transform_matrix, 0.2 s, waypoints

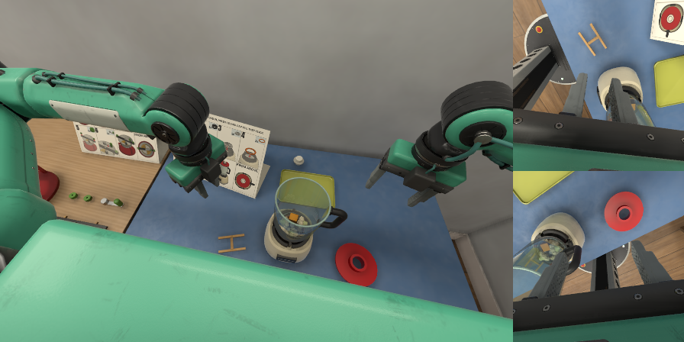R 400 -235 1183, 0 1 -100, -32 -95 -1, 79. L 338 172 1168, 0 -2 -100, 90 -43 1, 28. Base. Head 12 54. Camera 126 14 1570, 57 12 -82, 20 -98 0
right matrix: 0.949 -0.316 -0.002 0.400 -0.316 -0.949 0.011 -0.235 -0.005 -0.009 -1.000 1.183; gripper: 0.079
left matrix: 0.426 0.905 0.003 0.338 0.904 -0.426 -0.016 0.172 -0.014 0.009 -1.000 1.168; gripper: 0.028
base: 0.000 0.000 0.000
head: 0.201 0.951

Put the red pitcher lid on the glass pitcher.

right matrix: 0.973 -0.232 0.007 0.405 -0.232 -0.973 0.004 -0.283 0.006 -0.006 -1.000 1.165
left matrix: 0.426 0.905 0.003 0.338 0.904 -0.426 -0.016 0.171 -0.013 0.010 -1.000 1.168
head: 0.204 0.950
